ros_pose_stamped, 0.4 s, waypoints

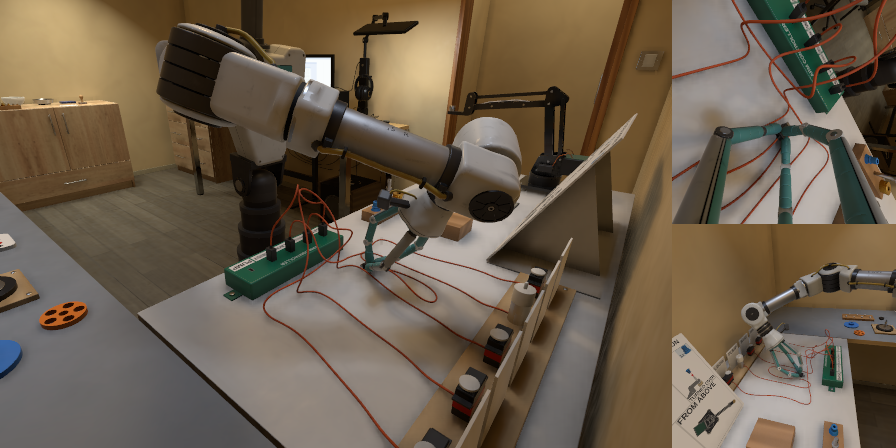R 497 -141 21, -60 5 -80, -32 90 30, 6, tips 0 -11 198, 2 1 197, -11 10 199. Camera 822 -641 358, -58 71 -40, 77 64 1
pose: {position: {x: 0.4974, y: -0.1405, z: 0.0208}, orientation: {x: 0.207, y: -0.925, z: -0.097, w: 0.304}}
gripper: {position: 0.0062}
thumb: {thumb_x: 0.0000, thumb_y: -0.0113, thumb_z: 0.1985}
index: {index_x: 0.0022, index_y: 0.0014, index_z: 0.1965}
middle: {middle_x: -0.0110, middle_y: 0.0095, middle_z: 0.1992}

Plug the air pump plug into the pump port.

pose: {position: {x: 0.4971, y: -0.1397, z: 0.0336}, orientation: {x: 0.207, y: -0.925, z: -0.097, w: 0.302}}
gripper: {position: 0.0000}
thumb: {thumb_x: 0.0000, thumb_y: -0.0033, thumb_z: 0.1954}
index: {index_x: -0.0036, index_y: -0.0020, index_z: 0.1943}
middle: {middle_x: 0.0000, middle_y: -0.0004, middle_z: 0.1942}
